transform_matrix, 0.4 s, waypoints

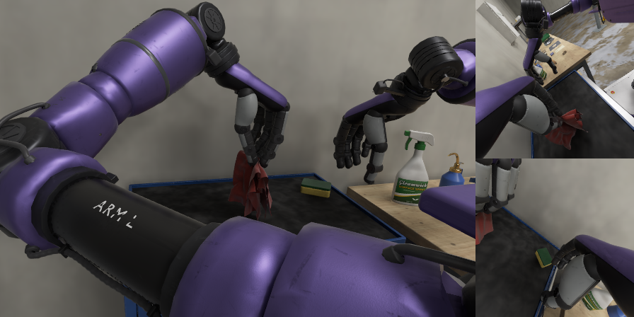R 720 -46 136, 1 0 -100, 100 0 1, 90, tips 26 24 218, 37 140 219, 7 140 219, -22 141 213, -48 145 191. L 725 259 180, 1 0 -100, -3 100 0, 0, tips 26 -70 217, 37 -95 220, 7 -89 219, -22 -88 212, -49 -92 191. Camera 12 541 431, 90 -29 -32, -29 -96 5
right matrix: -0.004 1.000 0.005 0.720 1.000 0.004 0.000 -0.046 0.000 0.005 -1.000 0.136; gripper: 0.090; thumb: 0.026 0.024 0.218; index: 0.037 0.140 0.219; middle: 0.007 0.140 0.219; ring: -0.022 0.141 0.213; little: -0.048 0.145 0.191
left matrix: -0.999 -0.032 0.014 0.725 -0.032 0.999 0.000 0.259 -0.014 -0.001 -1.000 0.180; gripper: 0.000; thumb: 0.026 -0.070 0.217; index: 0.037 -0.095 0.220; middle: 0.007 -0.089 0.219; ring: -0.022 -0.088 0.212; little: -0.049 -0.092 0.191

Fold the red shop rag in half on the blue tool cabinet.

right matrix: -0.003 1.000 0.004 0.720 1.000 0.003 -0.001 -0.046 -0.001 0.004 -1.000 0.136; index: 0.036 0.140 0.219; middle: 0.007 0.141 0.219; ring: -0.022 0.142 0.213; little: -0.048 0.145 0.192
left matrix: -1.000 -0.031 0.003 0.721 -0.032 0.995 -0.095 0.351 0.000 -0.095 -0.996 0.127; thumb: 0.029 -0.095 0.208; index: 0.036 -0.081 0.214; middle: 0.008 -0.082 0.216; ring: -0.022 -0.089 0.212
